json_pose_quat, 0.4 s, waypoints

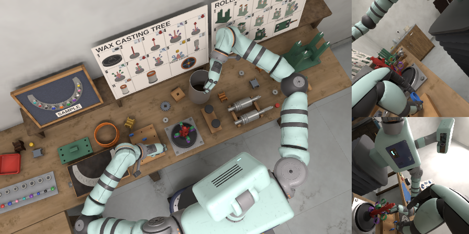R 500 -123 234, -14 48 -87, -75 52 41, 18, tips 13 19 104, 13 61 106, 5 37 62. L 375 126 40, 0 -21 -98, 1 98 -21, 8, tips 13 -25 105, 13 -55 105, 6 -36 62. Base. Camera 139 158 1337, 26 -11 -96, -40 -92 0
{"right": {"position": [0.500, -0.123, 0.234], "rotation": [0.042, -0.417, 0.872, 0.254], "gripper": 0.018, "thumb": [0.013, 0.019, 0.104], "index": [0.013, 0.061, 0.106], "middle": [0.005, 0.037, 0.062]}, "left": {"position": [0.375, 0.126, 0.040], "rotation": [0.001, -0.003, -0.994, 0.105], "gripper": 0.008, "thumb": [0.013, -0.025, 0.105], "index": [0.013, -0.055, 0.105], "middle": [0.006, -0.036, 0.062]}, "base": [0.000, 0.000, 0.000]}

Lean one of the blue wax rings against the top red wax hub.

{"right": {"thumb": [0.013, 0.019, 0.105], "index": [0.012, 0.060, 0.106], "middle": [0.005, 0.037, 0.061]}, "left": {"position": [0.375, 0.125, 0.042], "gripper": 0.005, "thumb": [0.013, -0.027, 0.104], "index": [0.013, -0.053, 0.105], "middle": [0.006, -0.036, 0.060]}}
